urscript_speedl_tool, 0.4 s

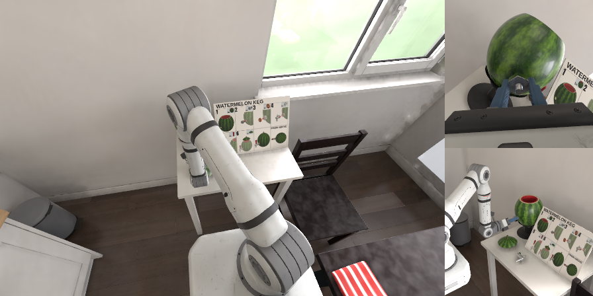R -134 672 616, -17 1 99, 75 -64 13, 33. Base. Head -10 50. Camera 837, 0 76 64, 100 0 0

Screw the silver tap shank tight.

speedl(in_tool([0.000, 0.000, 0.000, 0.00, 0.00, 0.00]), a=5)
rq_move(142)
set_base([0.000, 0.000, 0.000])
set_head([0.00, 0.00])
